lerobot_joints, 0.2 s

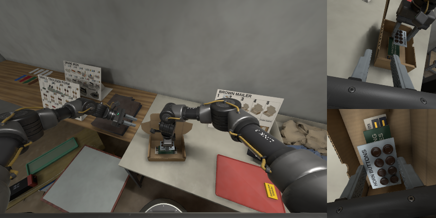R joints 69 0 -105 71 -69 -15 71, 479 -21 896, 0 0 -100, 100 0 0, 57. L joints 65 39 -93 68 -35 43 40, 571 179 1007, -3 -87 -49, -100 -1 7, 35. Torso joints 925. Base. Head 0 48. Camera 129 2 1619, 67 0 -74, 0 -100 0
{"right_j1.pos": 68.9, "right_j2.pos": 0.2, "right_j3.pos": -104.6, "right_j4.pos": 71.3, "right_j5.pos": -69.5, "right_j6.pos": -15.3, "right_j7.pos": 70.9, "right_grip.pos": 52, "left_j1.pos": 65.5, "left_j2.pos": 38.8, "left_j3.pos": -93.5, "left_j4.pos": 67.9, "left_j5.pos": -34.5, "left_j6.pos": 43.1, "left_j7.pos": 39.9, "left_grip.pos": 32, "t1.pos": 924.7, "forward.pos": 0.0, "left.pos": 0.0, "turn_left.pos": 0.0, "pan.pos": 0.0, "tilt.pos": 48.0}

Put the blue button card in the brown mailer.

{"right_j1.pos": 64.8, "right_j2.pos": -2.0, "right_j3.pos": -107.0, "right_j4.pos": 63.2, "right_j5.pos": -64.2, "right_j6.pos": -15.7, "right_j7.pos": 65.2, "right_grip.pos": 43, "left_j1.pos": 65.5, "left_j2.pos": 38.8, "left_j3.pos": -93.5, "left_j4.pos": 67.9, "left_j5.pos": -34.5, "left_j6.pos": 43.0, "left_j7.pos": 40.0, "left_grip.pos": 32, "t1.pos": 924.8, "forward.pos": 0.0, "left.pos": 0.0, "turn_left.pos": 0.0, "pan.pos": 0.0, "tilt.pos": 48.0}
